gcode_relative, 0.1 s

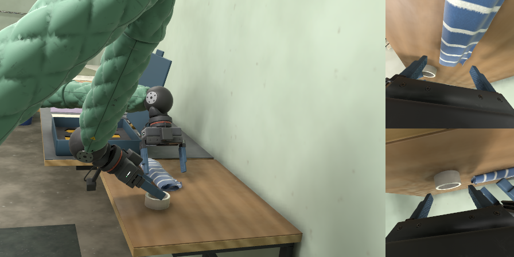R 599 130 51, 82 0 -57, 0 100 0, 86. L 683 259 47, 0 -50 -87, 100 -1 0, 104. Camera 215 -846 476, 43 87 -24, 90 -41 11

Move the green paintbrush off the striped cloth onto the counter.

T1 G91 G1 X0.9 Y-0.5 Z-2.7 A0.0 B0.0 C0.0 S89.2
T2 G91 G1 X0.5 Y-1.2 Z-2.0
